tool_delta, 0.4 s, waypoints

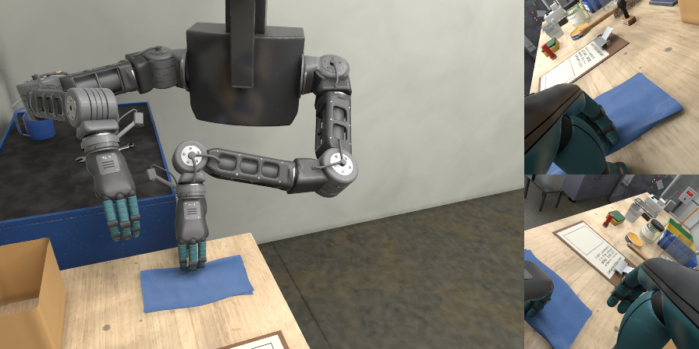R -241 464 582, 1 100 -1, 48 -2 -88, 60, tips 15 9 124, 21 84 126, 4 84 126, -13 85 121. L -145 600 622, -7 100 -2, -25 1 97, 22, tips 15 -28 124, 21 -65 125, 4 -65 125, -12 -66 122. Base. Camera 1515, 2 52 86, 100 -4 0

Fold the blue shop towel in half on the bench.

R500500500500500500501t500500500i500500500m500500500r500500500 L499501500500500500501t500500500i500499500m500498500r500500500 B500500500
